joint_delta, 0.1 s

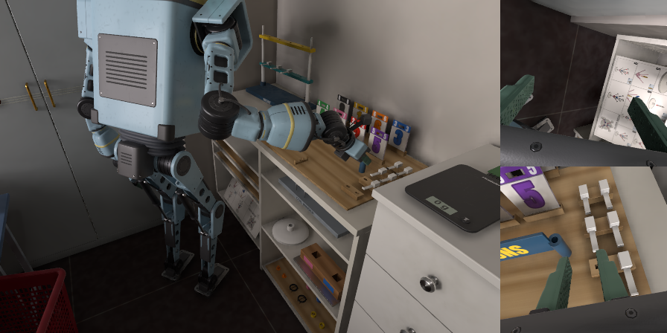R joints -51 20 66 105 84 -37 -25, 59 -718 880, 59 -40 -70, -56 -83 0, 30. L joints 1 26 -48 46 -137 -22 -115, 132 298 441, 55 -22 -80, 66 -48 58, 110. Torso joints 474. Base. Camera -882 -819 1435, 74 39 -55, 45 -89 -3

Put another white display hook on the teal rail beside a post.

R517498512422581483381500 B500500500
